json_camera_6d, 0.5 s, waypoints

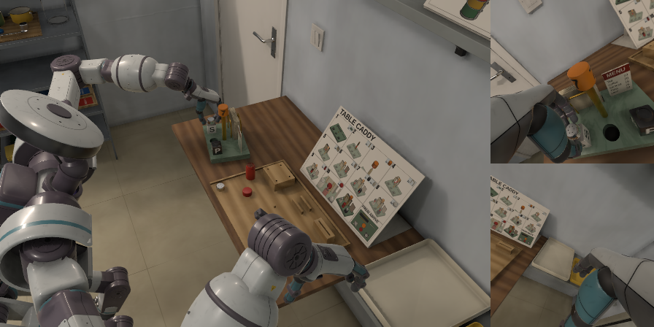R 162 264 879, 0 74 67, 96 -19 21, 119, tips 21 -14 152, 30 130 154, 6 130 155. L -148 -189 1752, 0 75 66, -88 31 -35, 35, tips 21 -30 153, 34 -85 155, 9 -86 155. Camera 1122, 0 -74 -67
{"right": {"position": [0.162, 0.264, 0.879], "rotation": [-0.280, -0.643, 0.713, 0.960, -0.188, 0.207], "gripper": 0.119, "thumb": [0.021, -0.014, 0.152], "index": [0.030, 0.130, 0.154], "middle": [0.006, 0.130, 0.155]}, "left": {"position": [-0.148, -0.189, 1.752], "rotation": [0.469, 0.586, -0.661, -0.883, 0.311, -0.351], "gripper": 0.035, "thumb": [0.021, -0.030, 0.153], "index": [0.034, -0.085, 0.155], "middle": [0.009, -0.086, 0.155]}}

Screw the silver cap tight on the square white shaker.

{"right": {"position": [0.162, 0.264, 0.879], "rotation": [-0.280, -0.643, 0.713, 0.960, -0.187, 0.208], "gripper": 0.119, "thumb": [0.021, -0.013, 0.152], "index": [0.030, 0.130, 0.154], "middle": [0.006, 0.130, 0.155]}, "left": {"position": [-0.147, -0.189, 1.751], "rotation": [0.988, 0.103, -0.114, -0.154, 0.659, -0.736], "gripper": 0.036, "thumb": [0.021, -0.030, 0.153], "index": [0.034, -0.085, 0.154], "middle": [0.009, -0.086, 0.155]}}
